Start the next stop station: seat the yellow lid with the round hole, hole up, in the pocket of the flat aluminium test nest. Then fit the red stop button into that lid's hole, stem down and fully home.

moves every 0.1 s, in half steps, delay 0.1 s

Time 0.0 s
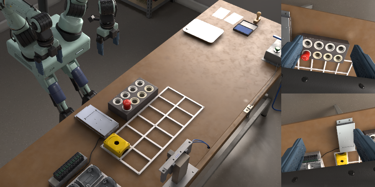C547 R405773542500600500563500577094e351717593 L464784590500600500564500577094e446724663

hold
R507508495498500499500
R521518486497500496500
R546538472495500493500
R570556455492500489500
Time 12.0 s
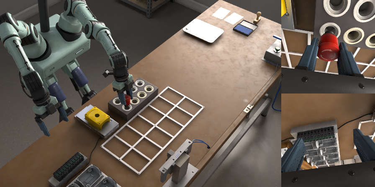C547 R415812489532591475563499578093e359736565 L487825543518597485564500577039e445778619

L447490480496500495500
L446498479496500495500
L435496473494500495500
L406496459491500491500
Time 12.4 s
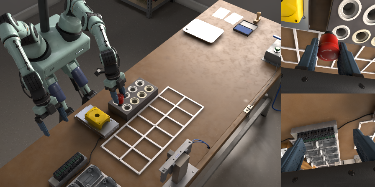C547 R415812489532591475563499578093e359736565 L478821539522596483564500577039e442767621

L385498448490500488500
L385504448490500488500
L408514460492500489500
L446522474
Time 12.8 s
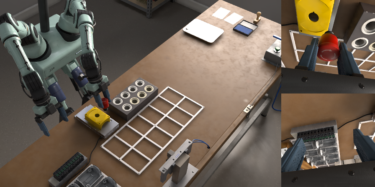C547 R415812489532591475563499578093e359736565 L460821531528593477564500577039e431763618

L475524487
L494516495
hold
hold
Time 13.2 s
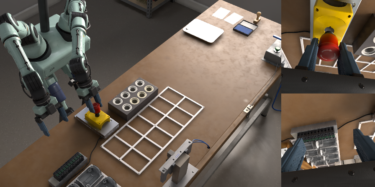C547 R415812489532591475563499578093e359736565 L453824528531592475564500577039e426765616

hold
L500502500
L497504501499500502500
L497506501
L497506501
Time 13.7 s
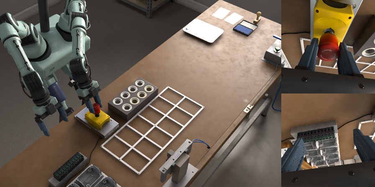C547 R415812489532591475563499578093e359736565 L452825528530592475564500577039e426765616

hold
L496504503
L496502503504500502500
L499502502504500505500
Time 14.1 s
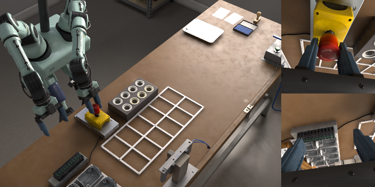C547 R415812489532591475563499578093e359736565 L452826528530592475563500577039e426764617

L502504496508500511500
L505502496508500511500
L503504499507500508500e487608473
hold
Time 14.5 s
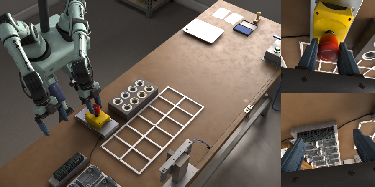C547 R415812489532591475563499578093e359736565 L452826528524595480563500577039e426773614

hold
L500500500500500500500
Le498506499
hold
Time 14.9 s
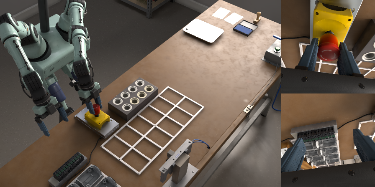C547 R415812489532591475563499578093e359736565 L452827528523595480564500577039e425782612

hold
hold
L501494498498506499500e515446510
L500488500498512499500e521416520
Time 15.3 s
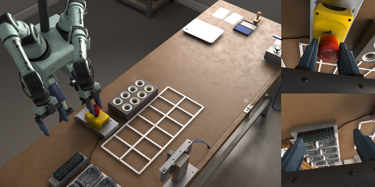C547 R415812489532591475563499578093e359736565 L452827528523595480564500577039e425782612

L500484500496520498500
L501488503496534495500
L504490502492542494500
L501492503494538495500
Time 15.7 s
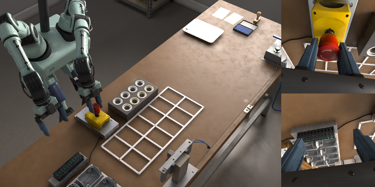C547 R415812489532591475563499578093e359736565 L453825528522594475575500566039e429768616

L498494504496526495500
L499498502
hold
hold
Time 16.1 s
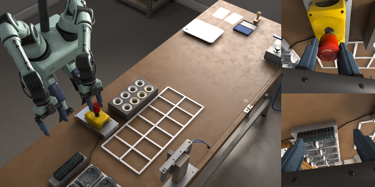C547 R415812489532591475563499578093e359736565 L453824528520593469584500554039e432759620

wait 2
R500498500 L500502500
R498492499
R500482500e503480499 L500504500e508480497
R501472498e507462499 Le512464495
R504462497e510446498 Le514448491
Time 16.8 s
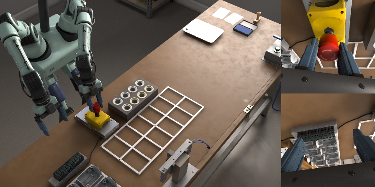C547 R415811489532591475563499578093e359735565 L452824528520593469584499554039e432759620

R504462497e511442497 L500504500e514444489
R501460498e511440497 Le514442487
R500458500e511438497 Le514442485
R500466500e510444498 L500500500e513448484
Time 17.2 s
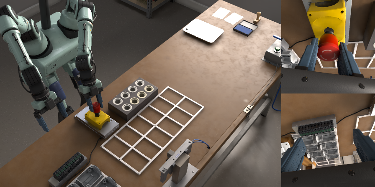C547 R415803488533591474563499578093e361725565 L453824528521593469584500554039e435749618

R499474502e507454499 Le512458486
R495486504e506468501 L500498500
R493494505e504482502
hold
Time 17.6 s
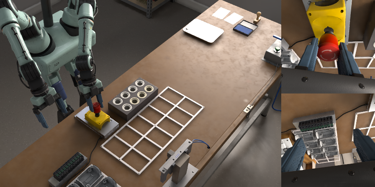C547 R415797488532591474563499578093e362716565 L453824528520593469584500554039e437740615

hold
R500498500 L501498498
hold
hold
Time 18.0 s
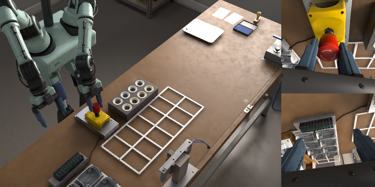C547 R415798489532591475563499578093e363715565 L452824528520593469584500554039e437740615

L503502499498500499500
L501506498496500498500
L500508500
L500508500
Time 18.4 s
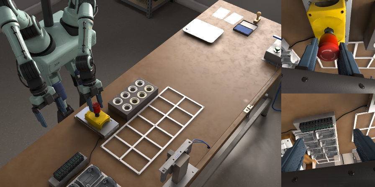C547 R415797489532591475563499578093e363715565 L453825528521593468584500554039e437740615

L499506502
L498504504
L498504504501502503500
L500502500504500505500
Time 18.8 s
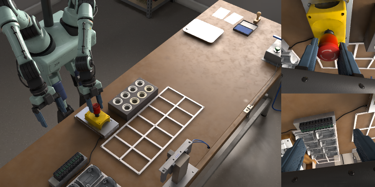C547 R415797489532591475563499578093e363715565 L452826528521592468584500554039e437740615

L502504496512500508500
L504504493519500512500
L505506491522500514500
L505504491520500513500
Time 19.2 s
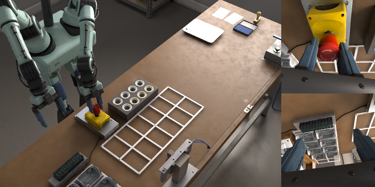C547 R415797489532591475563499578093e363715565 L453827528517595474584500554039e439744614

L503504495513500509500
hold
L500500500
hold
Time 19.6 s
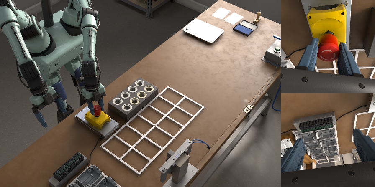C547 R415797489532591475563499578093e363715565 L453827527510598483584500554039e439755610

hold
L501508498
L501516498
L502522501
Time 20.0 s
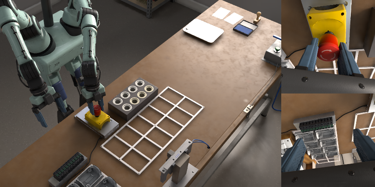C547 R415797489532591475563499578093e363715565 L453828527511598483584500554039e439755610

L502520501
hold
hold
hold
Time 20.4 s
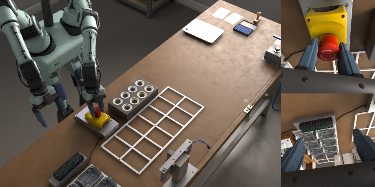C547 R415797489532591474563499578093e363715565 L453830527511598483584501554039e439756610

L499510502
hold
L499512502
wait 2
L499512502500500500531
hold
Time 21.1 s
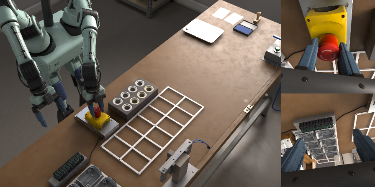C547 R415797489532591475563499578093e363715565 L453830527511598482584501554039e439756610

L499510502
hold
hold
L498498499
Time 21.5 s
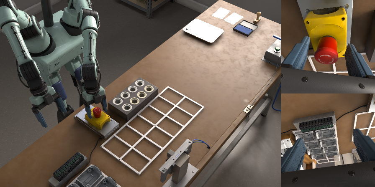C547 R415797489532591475563499578093e363715565 L453832527511598482584501554070e440756610

L497490501500500500505
L496476503
L495452506500500500509
L495430511
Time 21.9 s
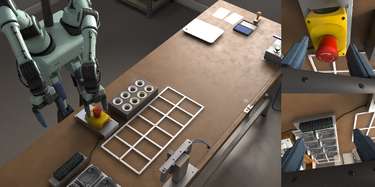C547 R415797489532591475563499578093e363715565 L453830527511598482584501554075e439755610

L492418512500500500508
L494418508
L495432504
L499452502
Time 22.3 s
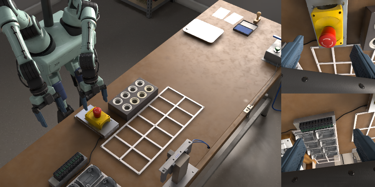C547 R415797489532591475563499578093e363715565 L452816529511598482584501554092e439746613

L499472502
L500488500
hold
hold
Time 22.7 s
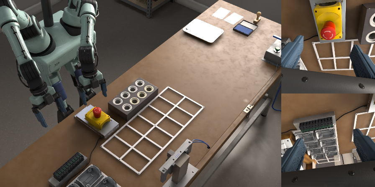C547 R415797489532591475563499578093e363715565 L452809529511598482584501554092e438744614

hold
L503514499500500500496
L505532496501500498481
L508560493
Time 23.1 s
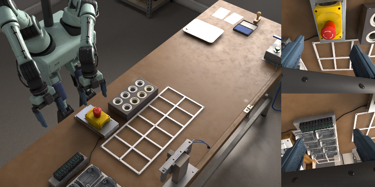C547 R415797489532591475563499578093e363715565 L452811529511598482584501554075e438744614

L507576490501500498489
L508582488
L507572490500500500496
L506552492
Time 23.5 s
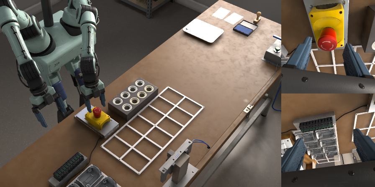C547 R415797489532591475563499578093e363715565 L453824527512598483584499554058e439751611

L503534495
L501518494
L499510497500500500460
L501506498500500500460
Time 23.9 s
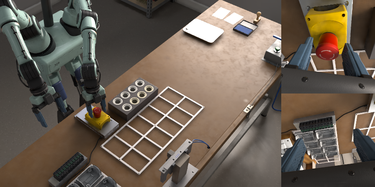C547 R415797489532591475563499578093e363715565 L454830526511598483584499554043e439757609

L501504498500500500490
L501504498500500500490
L500504500500500500490
hold
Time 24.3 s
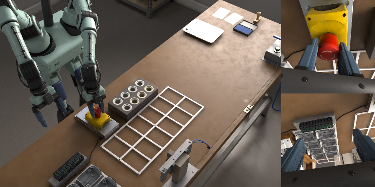C547 R415797489532591475563499578093e363715565 L454830526511598483584500554039e438758609

hold
hold
hold
hold
L499500502496492498500
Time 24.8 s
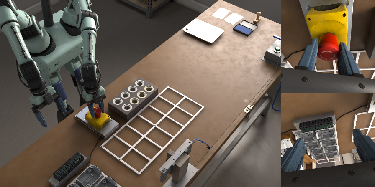C547 R415797489532591475563499578093e363715565 L454830526512598483584500554039e438758609

L501498503491482495500
L501496503490472493500
L501498503492464494500
L499498502495464497500
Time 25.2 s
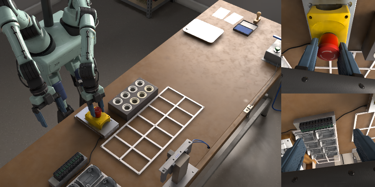C547 R415797489532591475563499578093e363715565 L454830526517597480577500564039e438753610

L499500502498468499500
L502500501500480500500
L503502499
L501504498
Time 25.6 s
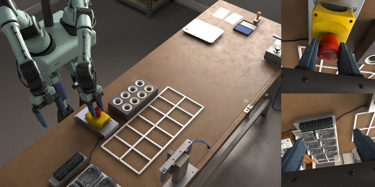C547 R415797489532591475563499578093e363715565 L454830527521596482564500577039e434754609

L500508500
L500508500
hold
hold
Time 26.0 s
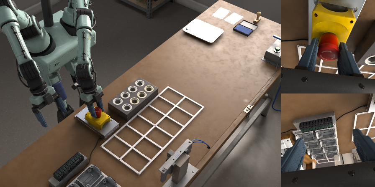C547 R415797489532591474563499578093e363715565 L454831527521596482564500577039e434754609

L500506500502500501531
L500504500
hold
hold
hold
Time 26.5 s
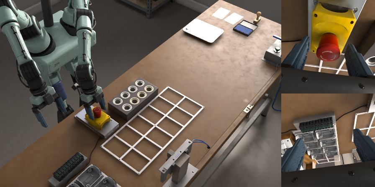C547 R415797489532591475563499578093e363715565 L454831526521596483564500577070e434755609

L500498500
L496490503500500500504
L495476506
L490454511500500500510
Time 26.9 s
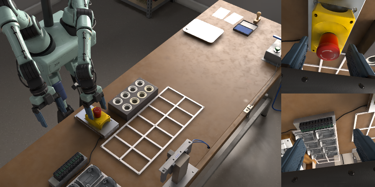C547 R415797489532591475563499578093e363715565 L454830527521596483564500577074e434754609

L488430514
L486418513500500500508
L489418508
L493434505
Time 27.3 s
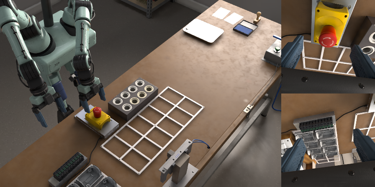C547 R415797489532591475563499578093e363715565 L452818529521596482564500577092e434746612

L496452503
L497472501
hold
L500496500
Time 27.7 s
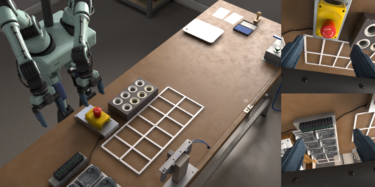C547 R415797489532591475563499578093e363715565 L451809530521596482564500577092e433741614

hold
hold
hold
hold
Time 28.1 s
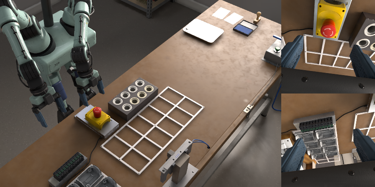C547 R415797489532591475563499578093e363715565 L451809530521596483564500577092e433741614

hold
hold
hold
hold
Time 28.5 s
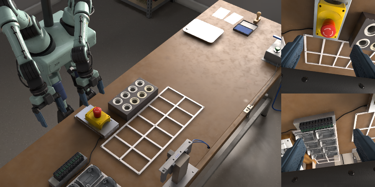C547 R415797489532591475563499578093e363715565 L451809530521596482564500577092e433741614

done
